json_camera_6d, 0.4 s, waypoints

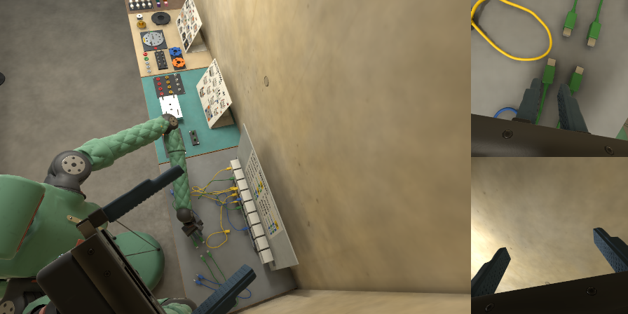R -28 68 246, 76 -54 36, 56 82 5, 110. L -218 459 1503, 25 73 63, -73 57 -37, 24. Base. Camera 2463, 10 -45 -89
{"right": {"position": [-0.028, 0.068, 0.246], "rotation": [0.324, -0.164, -0.932, 0.564, 0.824, 0.052], "gripper": 0.110}, "left": {"position": [-0.218, 0.459, 1.503], "rotation": [0.634, 0.366, -0.681, -0.730, 0.573, -0.372], "gripper": 0.024}, "base": [0.000, 0.000, 0.000]}

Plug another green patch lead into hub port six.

{"right": {"position": [-0.026, 0.070, 0.247], "rotation": [0.325, -0.163, -0.932, 0.563, 0.825, 0.052], "gripper": 0.110}, "left": {"position": [-0.207, 0.483, 1.524], "rotation": [0.635, 0.366, -0.681, -0.729, 0.575, -0.371], "gripper": 0.024}, "base": [0.000, 0.000, 0.000]}
